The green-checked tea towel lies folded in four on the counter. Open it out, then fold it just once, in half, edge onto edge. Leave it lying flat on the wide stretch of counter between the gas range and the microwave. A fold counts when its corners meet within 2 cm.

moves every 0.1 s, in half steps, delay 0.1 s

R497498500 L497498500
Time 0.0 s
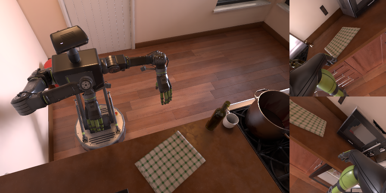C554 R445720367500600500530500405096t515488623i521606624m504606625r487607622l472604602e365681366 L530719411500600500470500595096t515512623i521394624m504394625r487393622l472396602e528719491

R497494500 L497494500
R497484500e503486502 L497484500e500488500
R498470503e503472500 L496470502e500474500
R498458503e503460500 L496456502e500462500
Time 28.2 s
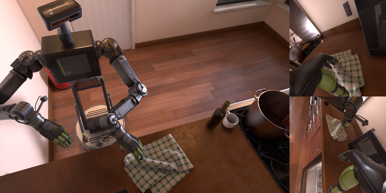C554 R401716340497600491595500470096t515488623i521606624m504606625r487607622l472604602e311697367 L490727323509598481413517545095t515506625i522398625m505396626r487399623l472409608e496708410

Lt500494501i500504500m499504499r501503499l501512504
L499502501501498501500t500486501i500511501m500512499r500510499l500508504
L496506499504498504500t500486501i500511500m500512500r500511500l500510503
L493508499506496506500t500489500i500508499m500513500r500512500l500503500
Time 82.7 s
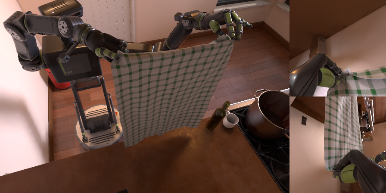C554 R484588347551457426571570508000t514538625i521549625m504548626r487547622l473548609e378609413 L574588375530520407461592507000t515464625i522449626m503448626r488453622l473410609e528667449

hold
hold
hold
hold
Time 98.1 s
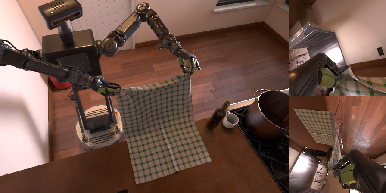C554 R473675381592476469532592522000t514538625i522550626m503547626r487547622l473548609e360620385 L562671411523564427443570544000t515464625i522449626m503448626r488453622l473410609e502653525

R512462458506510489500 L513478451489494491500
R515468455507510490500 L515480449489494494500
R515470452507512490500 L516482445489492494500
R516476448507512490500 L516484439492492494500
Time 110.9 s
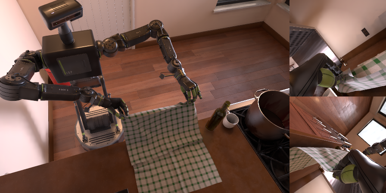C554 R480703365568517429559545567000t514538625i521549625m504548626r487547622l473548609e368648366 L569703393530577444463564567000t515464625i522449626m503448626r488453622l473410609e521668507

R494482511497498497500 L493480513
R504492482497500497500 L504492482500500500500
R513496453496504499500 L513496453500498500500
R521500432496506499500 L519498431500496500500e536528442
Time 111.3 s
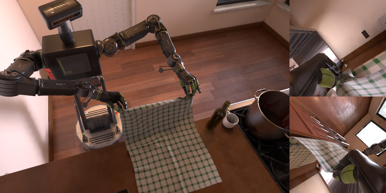C554 R479697367569514429559546567000t514538625i521549625m504548626r487547622l473548609e366645367 L568698396530577443464564568000t515464625i522449626m503448626r488453622l473410609e519664509

R523500424494506497500 L523498421499496499500
R522500425497506497500 L522498422499496499500
R519506431499506499500 L519504431500496500500
R518522435500506500500 L518518435500494500500
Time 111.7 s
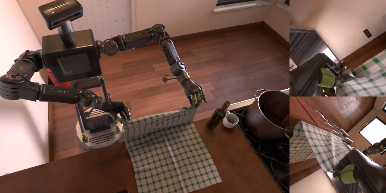C554 R485698351566511426562547563000t514538625i521549625m504548626r487547622l473548609e369648366 L573699379531577444462564567000t515464625i522449626m503448626r488453622l473410609e526672495

R518542438503506503500 L518536435500494500500
R519560437504506504500 L519556434503496500500
R518568441504506504500 L518568438504496501500
R515574452504506507500t502511497i500497499e535564499 L512572449504496501500
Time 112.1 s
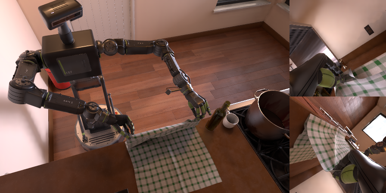C554 R489707337563514423564547561000t514538625i521549625m504548626r487547622l473548609e375656365 L578707365532578446459563566000t515464625i522449626m503448626r488453622l473410609e530689480

R509570466504504507500t502512497i500496499m501497499 L509572466503496500500
R500566489507504507500t502513496m501496498e525548503 L502566487503498500500
R494562508508504509500t502514496i499495498 L494560506504500501500
R488562523511504509500t501510497i499496498m500496498e518528504 L491558520506500503500
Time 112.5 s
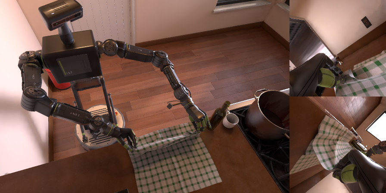C554 R492723328559520422564548560000t514539625i522550625m504548626r487547622l473548609e381668365 L581724356532580450457560567000t515464625i522449626m503448626r488453622l473410609e529699469

R488558531513504510500t501509498i499496499e516524504 L490558530507502504500
R487556538515504510500e510528502 L487554535507502504500
R484548544515506510500m500497498e500534497 L485546539507502504500
R481542549514506509500e490544493 L483540545506502506500
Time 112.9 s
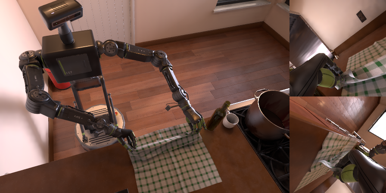C554 R490737334555532423562547563000t514539626i521551626m504549626r487547622l473548609e383674365 L579737362530583453456555571000t515464625i522449626m503448626r488453622l473410609e528701473

R481536555513506507500 L480534551504504504500
R478534561513508504500e480562494 L477532559504504501500
R480524559511508503500e479568496 L480522559504504501500
R485512534 L485512537
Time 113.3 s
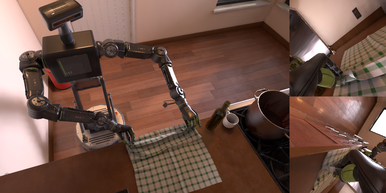C554 R487746346549543424563543565000t514539626i521551626m503549626r487547622l473548609e379685363 L576746372526586456456552574000t515464625i522449626m503448626r488453622l473410609e528699482

R494502511
R497498500500500500500
hold
hold
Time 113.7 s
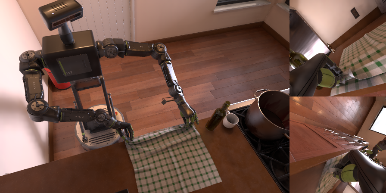C554 R485749350547545424564542565000t514539626i521551626m503549626r487547622l473548609e377690363 L574747377525586456457550575000t515464625i522449626m503448626r488453622l473410609e528697485

L496496504
hold
R499498501e503508503 L490500501
R500500503 L486502500
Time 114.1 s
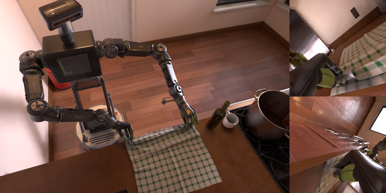C554 R485749350547545424564542565000t514539626i521551626m503549626r487547622l473548609e377690363 L574747377525586456457550575000t515464625i522449626m503448626r488453622l473410609e528697485

R500504503 L486502500
R501502504e507512504 L487500498
R501502504 L486500500
R500500503e506512506 L484500498
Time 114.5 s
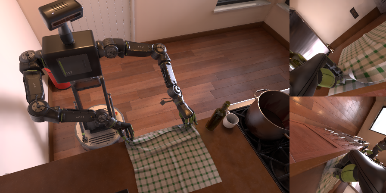C554 R486749350547545424564542565000t514539626i521551626m503549626r487547622l473548609e377692363 L572748376525586456457550575000t515464625i522449626m503448626r488453622l473410609e527698485

R501500501500500500500 L486500500
R501502501e507510504 L487502498
R501504504 L487504498
Re504512504 L486500500
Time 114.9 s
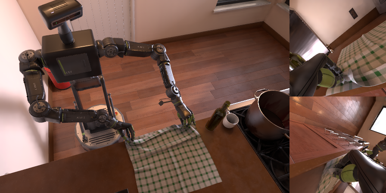C554 R486750350547546424564542565000t514539626i521551626m503549626r487547622l473548609e378694364 L570749375525586456457550575000t515464625i522449626m503448626r488453622l473410609e527699486

R500498503 L486496500
R499502501 L486500500
R501502501e507512504 L487502498
R503500503 L487500498
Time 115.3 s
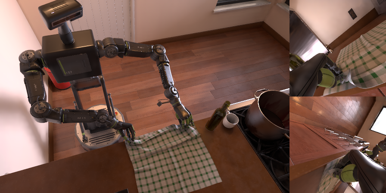C554 R487751351547546424563542565000t514539626i521551626m503549626r487547622l473548609e378696365 L567750375525586456457550575000t515464625i522449626m503448626r488453622l473410609e526701486

R501502504 L487500498
R499502501e504514507 L490500498
R497504500 L494504500
R496504501e500520506 L496504501
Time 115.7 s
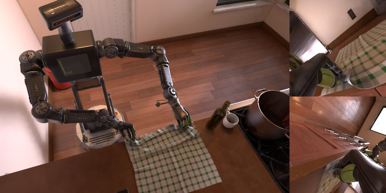C554 R488752351547546424563542565000t514539626i521551626m503549626r487547622l473548609e379699365 L566751374525586456457550575000t515464625i522449626m503448626r488453622l473410609e526702485

R497506503 L496504501
R496506501e500520506 L497504503
R497496503e504498501 L497496503
hold
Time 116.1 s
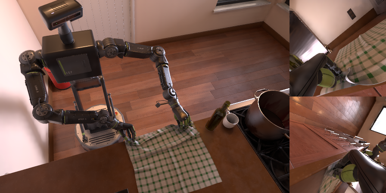C554 R488753351547546424563542565000t514539626i521551626m503549626r487547622l473548609e378702366 L565752374525586456457550575000t515463625i522449626m503448626r488453622l473410609e526703485

hold
hold
hold
hold
R497498500
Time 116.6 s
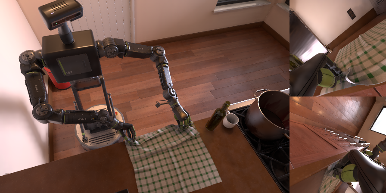C554 R488753351547546424564542565000t514539626i521551626m503549626r487547622l473548609e378701366 L565752374525586456457550575000t515464625i522449626m503448626r488453622l473410609e526703485

hold
L497498503
L497500503
R497500503
hold
R499500499 L499498499
R500500492 L501498493
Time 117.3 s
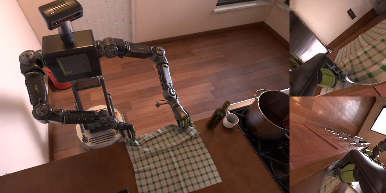C554 R488753351547546424564542565000t514539626i521551626m503549626r487547622l473548609e378701366 L565752374525586456457550575000t515464625i522449626m503448626r488453622l473410609e526703485

R500500486t502509497i500495498m501496498 L502498487
R502500482499500499500t502510496i500494498 L503498483500498500500
R504500479t502511496m501495498 L504498479
R506500475499500499500t502513496i499494498 L504498476500498500500
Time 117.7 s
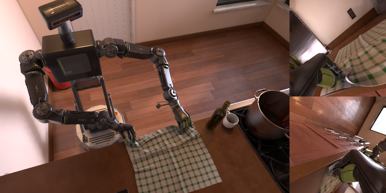C554 R488753349547545424564542565000t514539625i521550626m504549626r487547622l473548609e379701366 L566752372525586457456550575000t515464625i522449626m503448626r488453622l473410609e526704483

R506498472499498499500t502514496i499494498 L507498473500496500500
R507498470499498499500 L507498470500496500500
R509498466497498497500t501511497i499496498 L507498468
R509498463t501509498i500496499m500497499 L509498463500496500500
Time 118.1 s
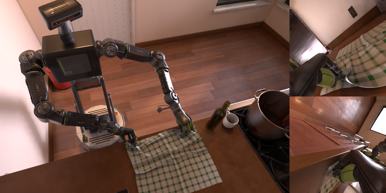C554 R490753342548544424563542565000t514539625i521549625m504548626r487547622l473548609e381699367 L568752365526587457454550574000t515464625i522449626m503448626r488453622l473410609e526708477

R507498462497500497500 L510498462
R509498463497498497500 L510498462499496499500
R509500463499498496500t501510497i499495498m501496498 L510498462499496499500
R509500463t501511496 L509498463500496500500
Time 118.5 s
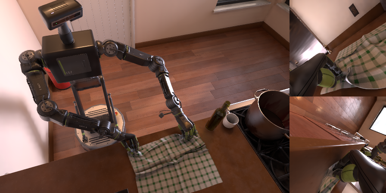C554 R493753334550542424564542565000t514539626i522550626m504549627r487547622l473548609e385698368 L571752357527587458453550573000t515464625i522449626m503448626r488453622l473410609e525711468

R507498468497500497500t501510497 L507498468500496500500
R506498472 L506498469
R506498475499498499500t501508497 L506498475499496499500
R504498479499498499500 L506498477
